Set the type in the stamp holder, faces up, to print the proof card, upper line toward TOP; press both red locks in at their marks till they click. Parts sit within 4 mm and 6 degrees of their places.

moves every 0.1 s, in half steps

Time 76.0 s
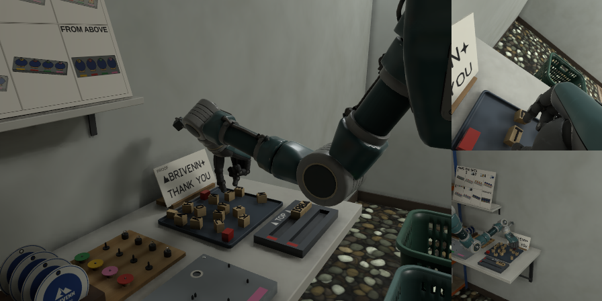C517 R500596474500600500565500576018t515524624i515570625m507543574r490540566l479539559e545562399

R501498496502472500500
R501500496502466500500
R501500496500464500500t500501500e545510513
R500500498500464500500e547508516
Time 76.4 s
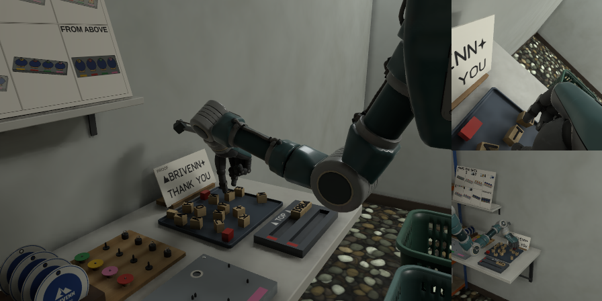C517 R500596474500600500545499589018t515524624i515570625m507543574r490540566l479539559e553564399

R502500500500466500500e542506511
R502500498500466502500
R502498498500464502500
R500498498500464500500i500499500
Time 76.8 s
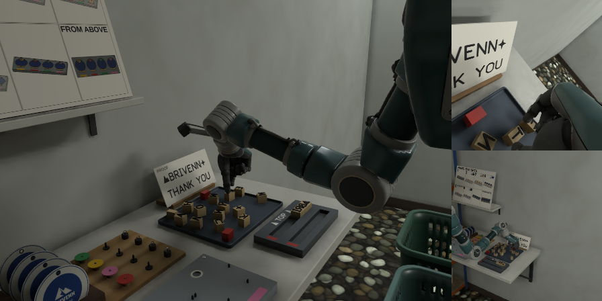C517 R500597474500600500520500598017t515524624i515570625m507543574r490540566l479539559e562566401

R500498498500466500500
R502500498500466500500
R502498498500466502500t500501500
R502498498500466502500
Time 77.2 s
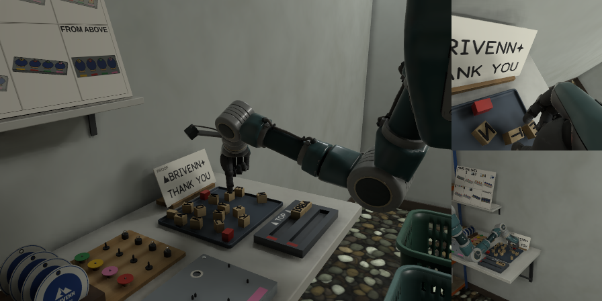C517 R500597474500600500498500600017t515525624i515569625m507543574r490540566l479539559e569566403

R502496498502466500500
R500498498500466500500
R500498498500466502500
R502498498500466502500i500499500
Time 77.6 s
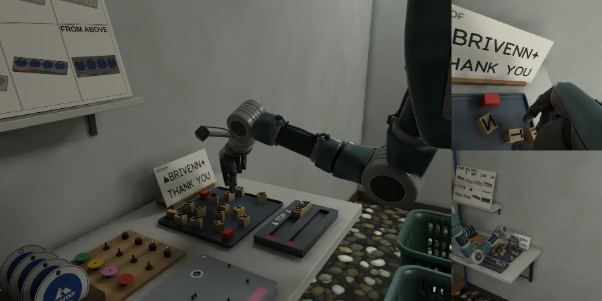C517 R500597474500600501469499595016t515525624i515569625m507543574r490540566l479539559e577565405

R501498496500464500500i501500500
R502500498500464500500t500505499i501496499m500500499r500500499
R500500498500466500500t500501500i500499500m499500500r500500501
R502500500500466500500t500503499i500497499r500500499
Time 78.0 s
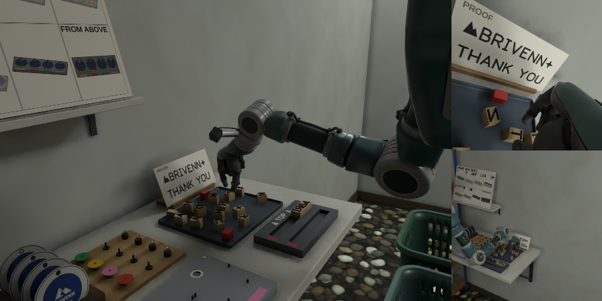C517 R500597474500600501445499584012t515528624i516567625m506543574r490540566l479539559e583562410

R502500498500466502500t500498500i499501500m500500501r500500501
R502500498500466502500t500502500i500498500m501500500r500500499
R502500498500468500500t500506499i500495499m500500497r500500498l500501498
R502498500500480500500t501509498i501492498r500500497l501500497
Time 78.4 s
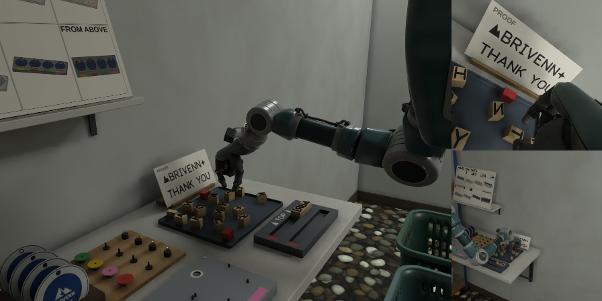C517 R500597474500600501426499567009t515530624i516565625m507543573r490540565l478539559e589558414

Rt500496501i500503501m500500501r500500501l500500501
Ri499506502l500500502
Rl500500502
Rt500496500i500503500
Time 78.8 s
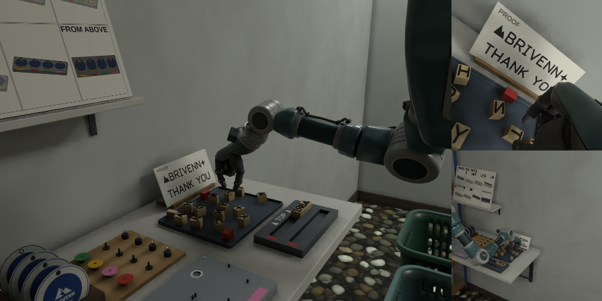C517 R500597474499600501424499565013t515527625i515567626m507543574r490540566l478539559e589558415

R499504496t500497500i500502500
R497508496498500498500i500502500
R497510496
R497508496
